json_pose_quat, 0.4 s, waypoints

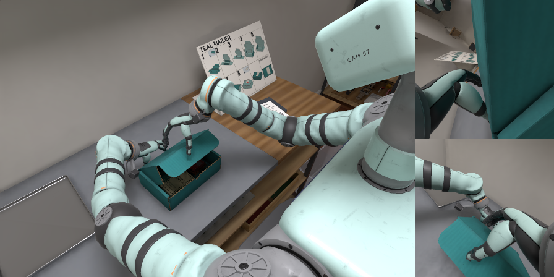R 468 20 1039, -17 36 -92, 97 25 -9, 68, tips 12 -1 105, 18 79 105, 4 81 105. L 590 25 896, 9 -25 -96, -4 97 -26, 80, tips 13 7 104, 18 -85 105, 3 -86 105. Base. Camera 23 332 1575, 52 -51 -68, -70 -71 0
{"right": {"position": [0.468, 0.020, 1.039], "rotation": [0.183, -0.608, -0.768, -0.088], "gripper": 0.068, "thumb": [0.012, -0.001, 0.105], "index": [0.018, 0.079, 0.105], "middle": [0.004, 0.081, 0.105]}, "left": {"position": [0.590, 0.025, 0.896], "rotation": [0.043, -0.025, 0.990, -0.129], "gripper": 0.080, "thumb": [0.013, 0.007, 0.104], "index": [0.018, -0.085, 0.105], "middle": [0.003, -0.086, 0.105]}, "base": [0.000, 0.000, 0.000]}

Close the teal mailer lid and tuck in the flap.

{"right": {"position": [0.467, 0.024, 1.017], "rotation": [0.200, -0.609, -0.764, -0.073], "gripper": 0.058, "thumb": [0.013, 0.000, 0.105], "index": [0.018, 0.078, 0.106], "middle": [0.003, 0.079, 0.105]}, "left": {"rotation": [0.048, -0.029, 0.991, -0.125], "thumb": [0.013, 0.006, 0.105]}, "base": [0.001, 0.000, 0.000]}
